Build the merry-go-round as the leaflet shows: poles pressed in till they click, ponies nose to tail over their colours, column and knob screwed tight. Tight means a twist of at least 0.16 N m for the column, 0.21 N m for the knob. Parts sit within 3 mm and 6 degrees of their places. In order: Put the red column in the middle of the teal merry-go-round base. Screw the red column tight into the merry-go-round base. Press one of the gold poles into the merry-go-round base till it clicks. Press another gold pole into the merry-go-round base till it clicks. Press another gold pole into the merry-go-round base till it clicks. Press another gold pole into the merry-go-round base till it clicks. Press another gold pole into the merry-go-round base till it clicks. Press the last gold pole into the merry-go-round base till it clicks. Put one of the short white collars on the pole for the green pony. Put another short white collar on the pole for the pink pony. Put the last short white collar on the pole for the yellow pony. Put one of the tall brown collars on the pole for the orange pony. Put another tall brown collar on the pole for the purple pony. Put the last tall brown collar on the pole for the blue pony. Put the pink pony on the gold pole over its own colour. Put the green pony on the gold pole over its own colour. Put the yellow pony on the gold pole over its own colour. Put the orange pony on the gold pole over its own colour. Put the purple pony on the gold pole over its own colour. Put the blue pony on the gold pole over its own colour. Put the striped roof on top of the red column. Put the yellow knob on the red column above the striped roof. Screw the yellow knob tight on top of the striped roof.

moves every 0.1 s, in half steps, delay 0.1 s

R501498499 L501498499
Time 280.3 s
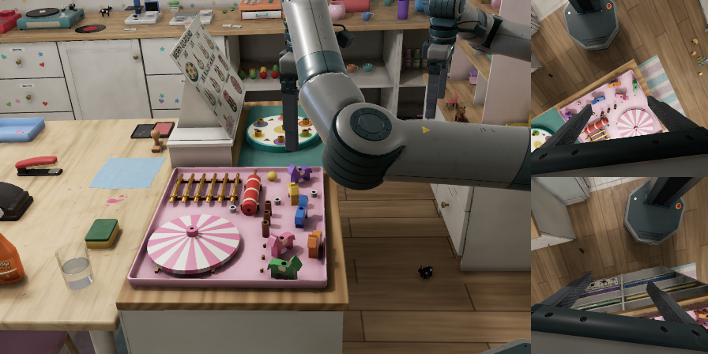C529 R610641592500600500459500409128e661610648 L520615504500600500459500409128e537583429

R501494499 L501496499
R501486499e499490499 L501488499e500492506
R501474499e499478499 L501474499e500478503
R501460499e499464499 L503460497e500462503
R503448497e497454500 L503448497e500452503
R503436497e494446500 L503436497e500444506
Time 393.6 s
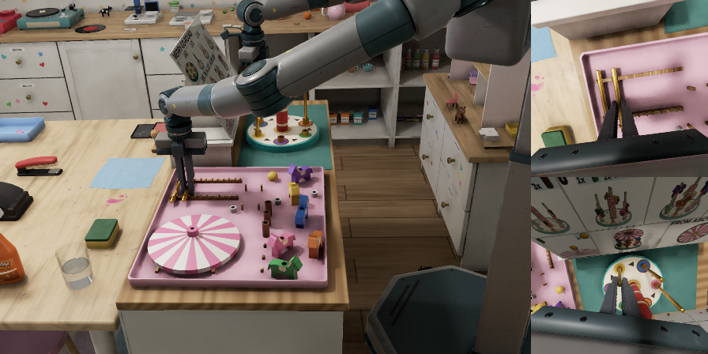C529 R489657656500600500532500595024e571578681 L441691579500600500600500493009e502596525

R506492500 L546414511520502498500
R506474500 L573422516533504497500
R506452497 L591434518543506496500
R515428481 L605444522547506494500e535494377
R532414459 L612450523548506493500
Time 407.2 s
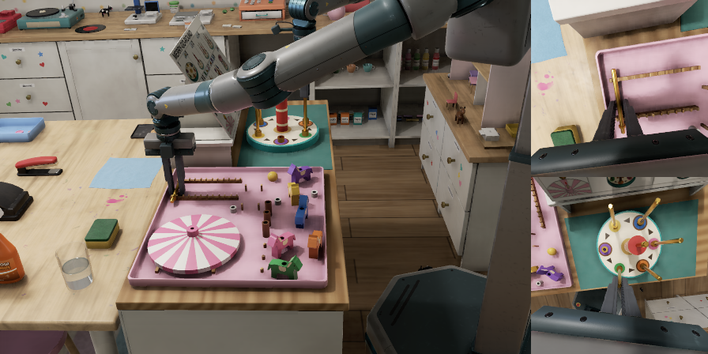C529 R527654653500600500532500595009e592581709 L434693580500600500600500493018e501596536

R503506500 L504496499500500500482
R504514499
R503518497
R503518497
R503512497
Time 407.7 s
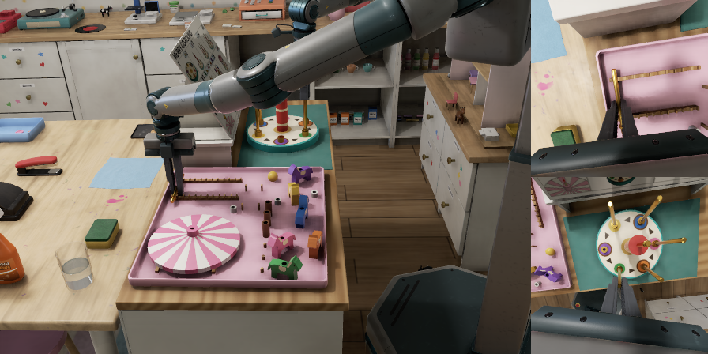C529 R527656653500600500532500595009e592582708 L434693580500600500600500493009e501596536

hold
hold
R503498500500500500500
hold
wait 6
R503498500500500500517 L506492500
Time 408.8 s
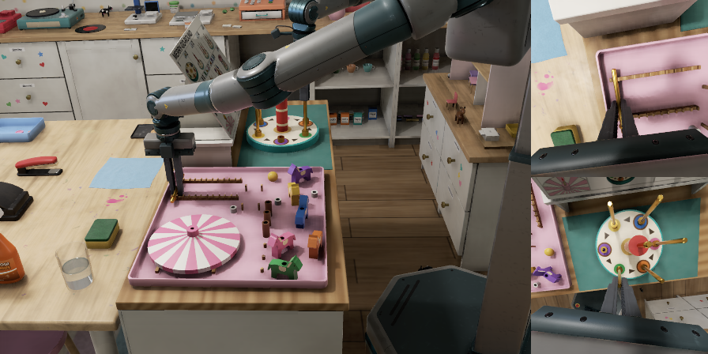C529 R527657653500600501532499595009e592582708 L434693580500600500600500493009e501596536

L504472502
L508448503503500500500
L525426506510500499500
R504494502 L551420507518502499500
R504480502 L583428510531504498500
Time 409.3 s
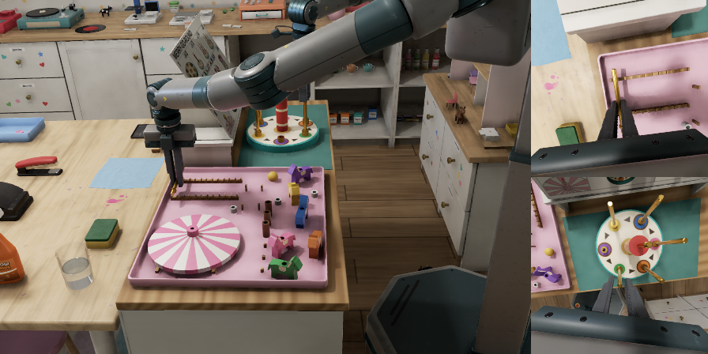C529 R527657653500600500532499595026e592582708 L435685581500600502600501493009e500594530

R503460500 L609438510541506497500
R498432489 L625446517547506494500e539502348
R492412471 L632448521550506492500e545500361
R483412444 L632448527551506490500e548498376
R476424419 L631450528551506490500
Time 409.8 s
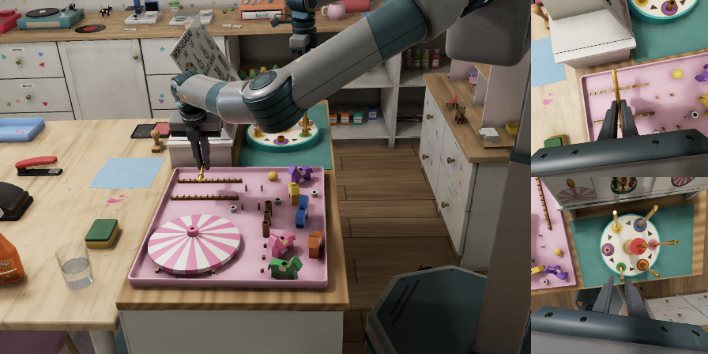C529 R526646651500600501532500595026e590578708 L457674584502595530599501490009e506593500

R472438400 L626450532551506493500
R472444392 L621454535551508493500
R475444392 L612458540550508492500
R479446396 L602462544551508490500
R481454413 L593466552551508490500
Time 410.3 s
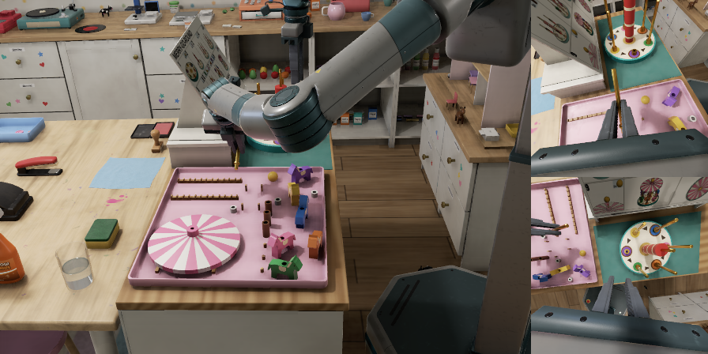C529 R521635633500600501532499595026e578571696 L479666589508582557599501486009e516593479

R485462434 L585468558551508490500
R491476462 L580472562550510492500
R496486481 L574476565548510490500
R500494494 L569478567548508490500
L566480567548508490500
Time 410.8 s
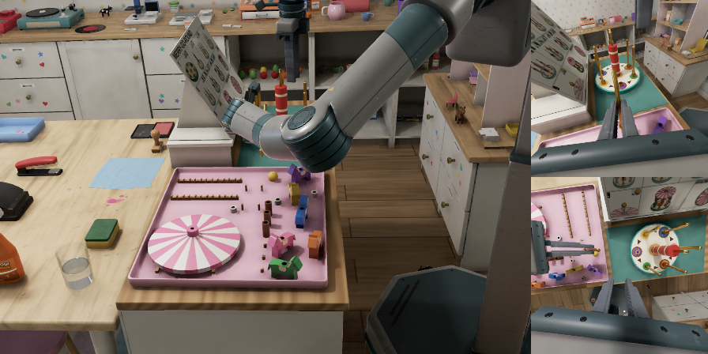C529 R517628620500600501532499595026e571568686 L496660601517557581598500479009e524601474

L564482566548508490500
L567482563549510487500
L569484562549510487500
L570484560547510486500
L568484557543508487500
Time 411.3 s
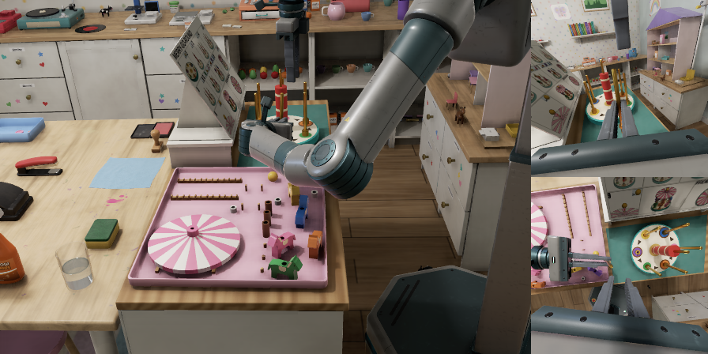C529 R517628620500600501532499595026e570568686 L510656615527522594596500472009e536620481

L558484550539506488500
L540488534526504492500
hold
hold
hold
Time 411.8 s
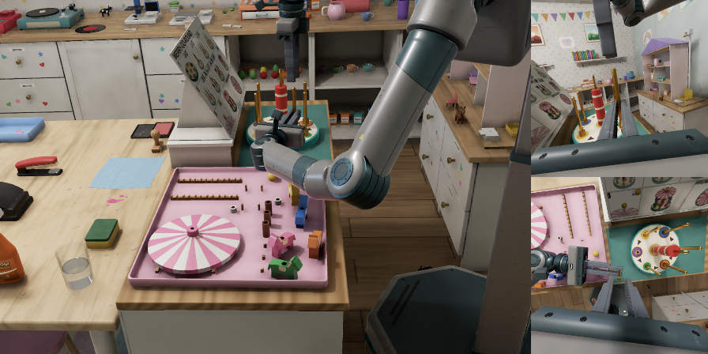C529 R517628620500600501532499595026e570568686 L519654623531501595595500469009e546634491

hold
hold
L504498502
hold
L504500502
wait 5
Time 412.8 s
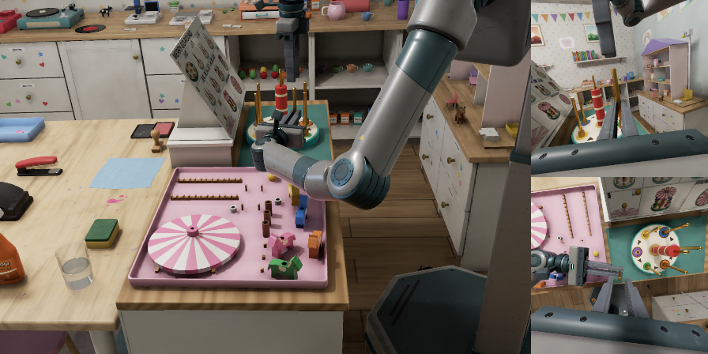C529 R517628620500600501532499595026e570568686 L519654623532501595595500468009e546634491

L501498501
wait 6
L501496499
hold
hold
L503498500
hold
hold
hold
hold
hold
R504514499
R507530499
R509544497
R507548499
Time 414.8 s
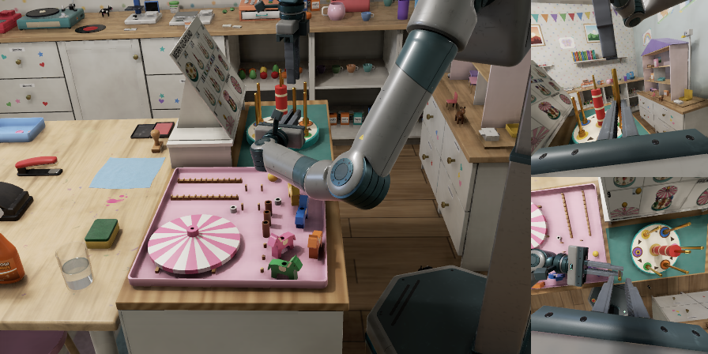C529 R517629620500600501532499595026e571569686 L519654623532501595595500468009e546634491

R506548500
R504542502
R503530500499500501500
hold
hold
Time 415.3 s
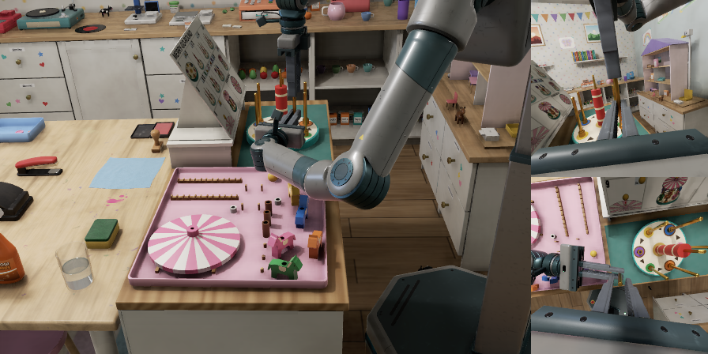C529 R518639620500600500532500595026e572574685 L519654623532501595595500468009e546634491

hold
hold
R504498502500500500474
hold
hold
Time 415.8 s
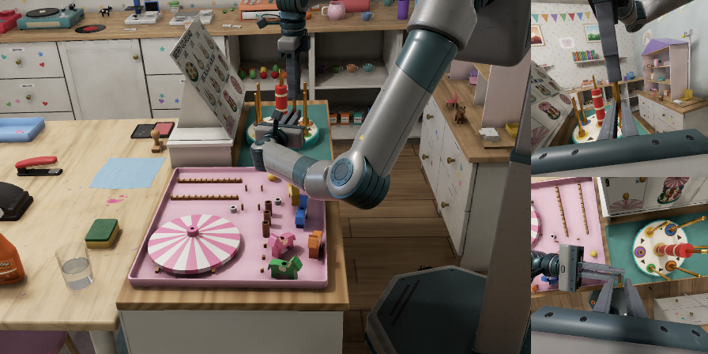C529 R518640620500600500532500595009e572575686 L519654623532501595595500468009e546634491

hold
hold
L503498500503500500500
hold
hold
hold
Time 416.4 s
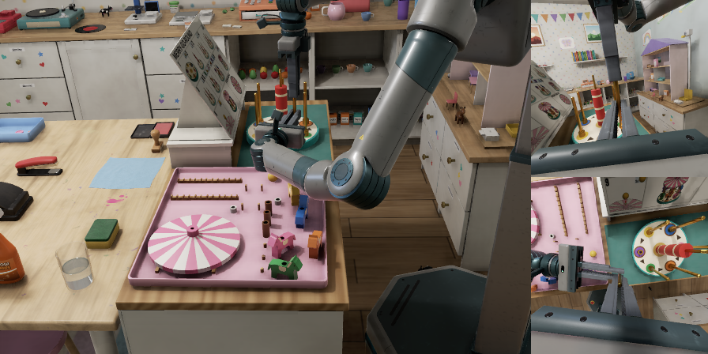C529 R518640620500600501532499595009e572575685 L519654623532501595595500468009e546634492

L503498500500500500533
hold
hold
hold
L500496497
L494496476499500501500
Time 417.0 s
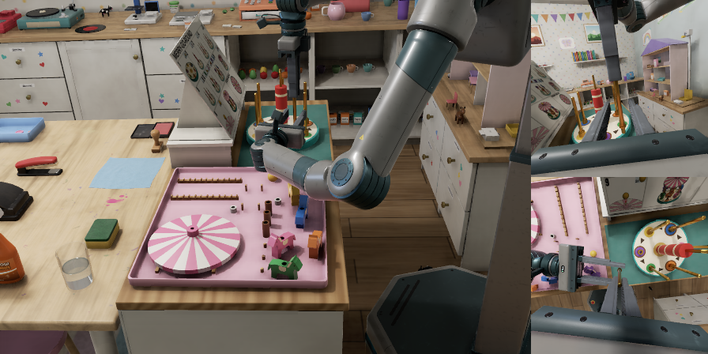C529 R518640620500600500532500595009e572575686 L519654623532500595595500468042e546634492

R501498504 L485496449494500503500e488472461
R494506525 L474490417486498505500e481444427
R483514552 L468482399476494509500
R472528584 L469470394466492510500
R466536606 L476462402460490513500
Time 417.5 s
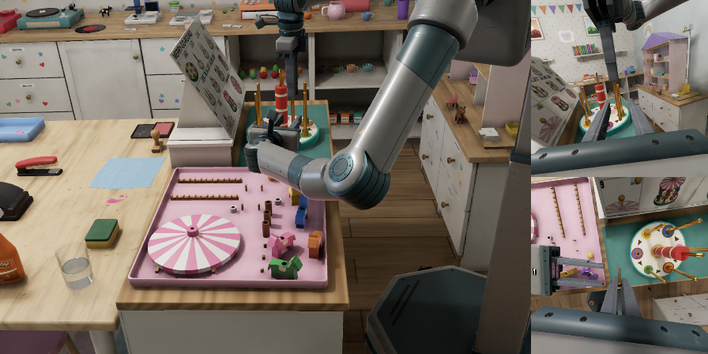C529 R517641623500600500532500595009e573575687 L515653612530507595595500470042e544627481

R466536606 L483458409456488511500
R475530590 L486456412454486513500
R484520556 L484456413454486513500
L483456412454486510500
R500502511 L484458413454488510500
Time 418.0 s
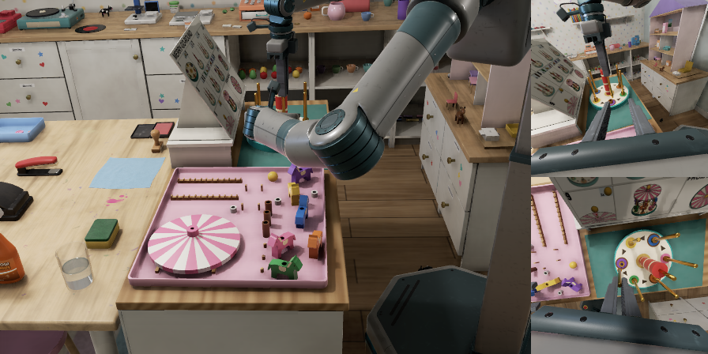C529 R510648641500600500532500595009e578577694 L510646593520538590598500478042e536597460

L486460417455488507500
L483458420455488507500
L481456419453486506500
L481456413453486506500
L483456409452486504500
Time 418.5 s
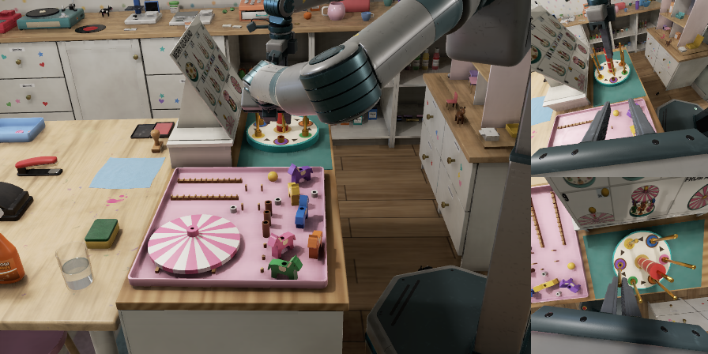C529 R510648643500600500532500595009e578577694 L506637574509568572599500488042e532567451

L484456410452486504500
L486454412452486504500
L487454410450486503500
L487452408452486501500
L489450406450486500500
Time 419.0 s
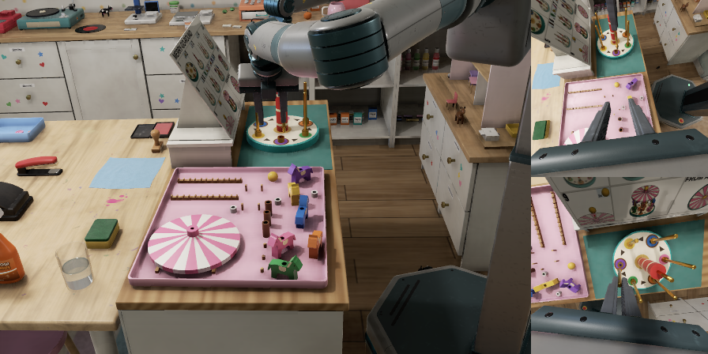C529 R510648643500600500532500595009e578577694 L502628556501589546600500498042e534553447

L489448406452486498500
L489450406452486498500
L490452408452488496500
L493454413455488496500
L494458423461490496500
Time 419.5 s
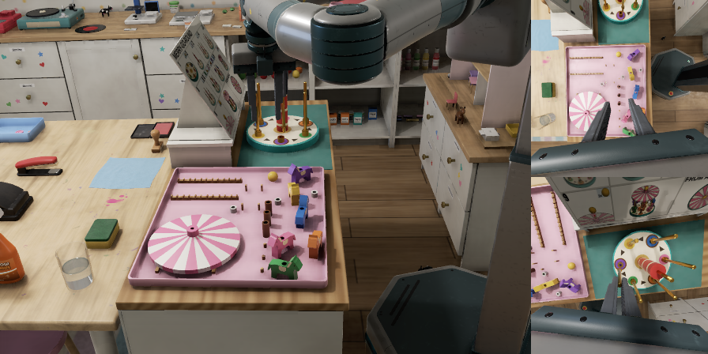C529 R510648642500600500532500595009e578577694 L499619537498599515600500508042e534551448

L497470448473494498500
L501482472
L505492490493500498500
hold
hold
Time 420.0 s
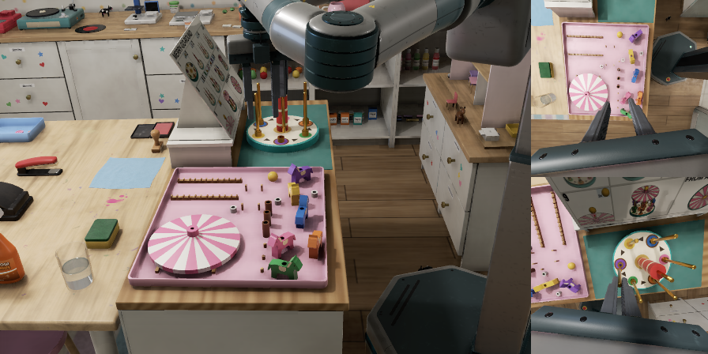C529 R510648642500600500532500595009e578577694 L498614528499600501599501511042e531554449

hold
L503498500
hold
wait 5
R494508505
R487518509
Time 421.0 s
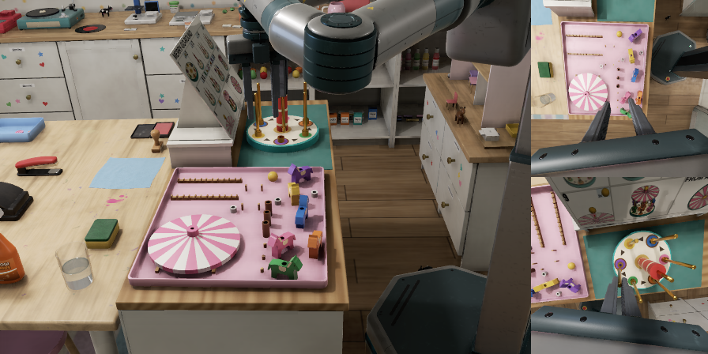C529 R510648643500600500532500595009e578577694 L498614528500600500599500511042e531555450

R486524511
R491522508
R497520506
R501518504
hold
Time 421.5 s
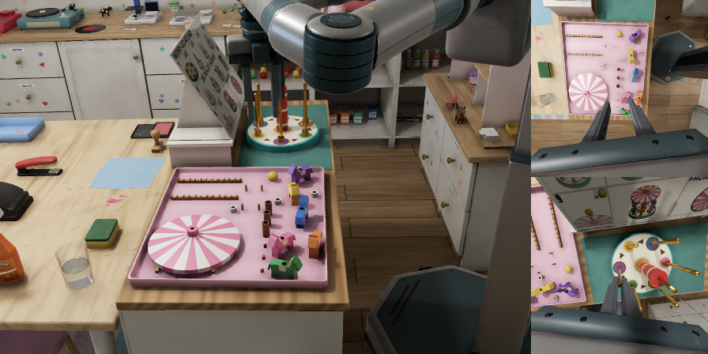C529 R508653644500600500532500595009e578579693 L498614528500600500599500511042e531555450

hold
hold
hold
R503506500
R503512500
R501518499
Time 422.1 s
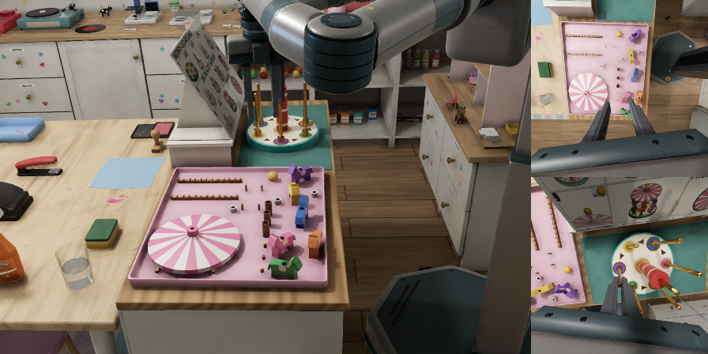C529 R507654644500600500532500595009e578580693 L498614528500600500599500511042e531555450

R500518500
R500512500
hold
R501504501
hold
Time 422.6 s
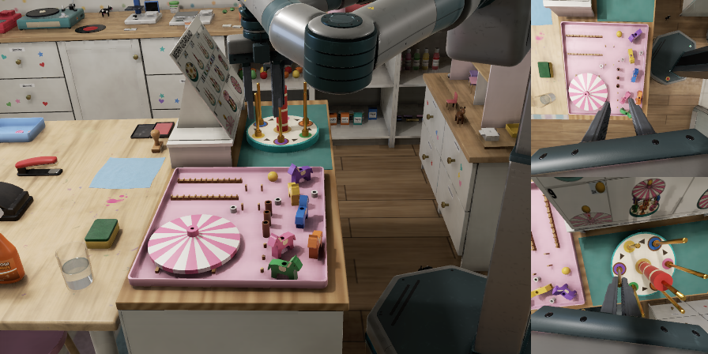C529 R507657644500600500532500595009e578581692 L498614528500600500599500511042e531555450

hold
R501498501
hold
hold
hold
R503498500
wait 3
R503498500500500500521
hold
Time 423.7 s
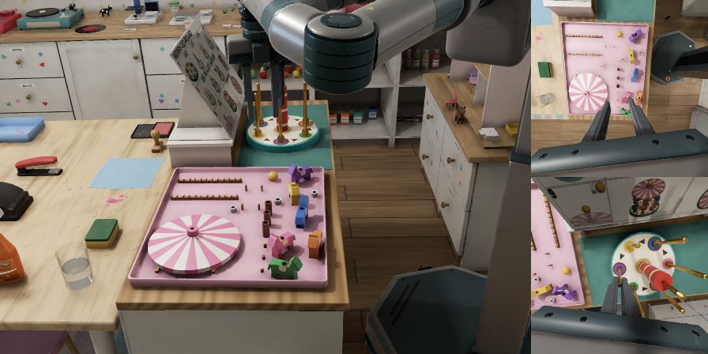C529 R507657644500600500532500595009e578581692 L498614528500600500599500511042e531555450

hold
hold
R503494500
R503482503
R503462503
R504434504
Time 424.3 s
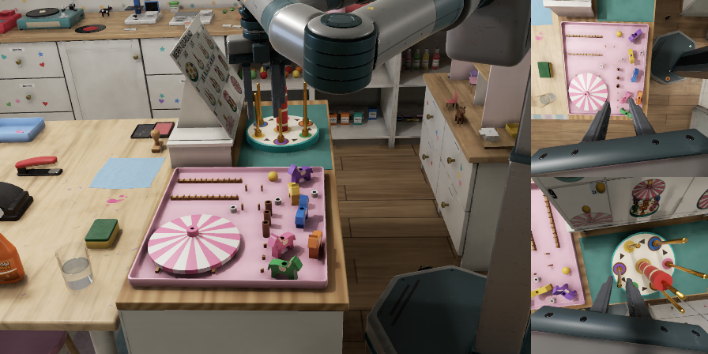C529 R507657644500600500532500595030e578581692 L498614528500600500599500511042e531555450

R506408503
R504394504
R504392504
R504408504
R504428502
